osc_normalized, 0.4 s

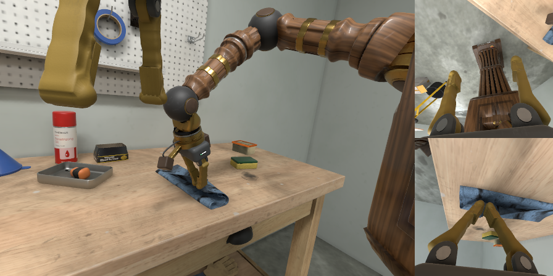R 414 -331 54, -19 -34 -92, 77 -63 7, 2. L 430 -16 264, 0 0 -100, 0 -100 0, 100. Camera 330 146 265, 15 -97 -20, -98 -17 9

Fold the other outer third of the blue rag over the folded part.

[-0.013, 0.009, 0.000, 0.017, 0.013, 0.001, 1.00, 0.000, 0.000, 0.000, 0.000, 0.000, 0.000, -1.00]
